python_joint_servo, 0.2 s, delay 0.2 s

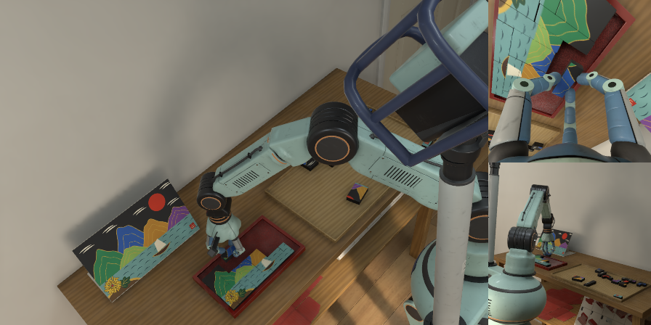R joints -37 46 78 -6 51 40, 462 359 60, -1 -1 -100, 100 1 -1, 25, tips 0 -24 147, 18 11 146, -14 10 147. Torso joints 278. Base. Camera -226 748 1221, 56 -40 -73, -69 -71 -13
arm.servo_j([-0.641, 0.796, 1.363, -0.106, 0.886, 0.691])
arm.gripper.move(0.025)
arm.move_thumb(0.000, -0.024, 0.147)
arm.move_index(0.018, 0.011, 0.146)
arm.move_middle(-0.014, 0.010, 0.147)
torso.move(0.278)
base.move(0.000, 0.000, 0.000)

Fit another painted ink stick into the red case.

arm.servo_j([-0.653, 0.828, 1.328, -0.103, 0.884, 0.700])
arm.gripper.move(0.011)
arm.move_thumb(0.000, -0.020, 0.145)
arm.move_index(0.017, 0.010, 0.145)
arm.move_middle(-0.012, 0.006, 0.145)
